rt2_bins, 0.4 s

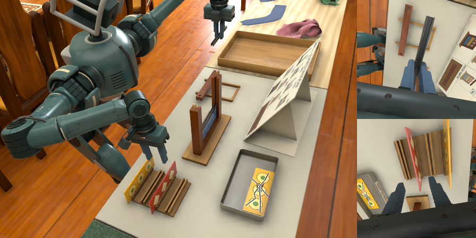R 414 -296 167, 14 0 -99, -99 -1 -14, 46. L 408 278 291, 0 0 -100, 100 0 0, 10. Base. Camera 802 -799 887, -37 64 -67, 90 43 -9

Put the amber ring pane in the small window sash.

0 75 116 108 128 149 125 148 128 128 128 128 128 128 254 128 128 128
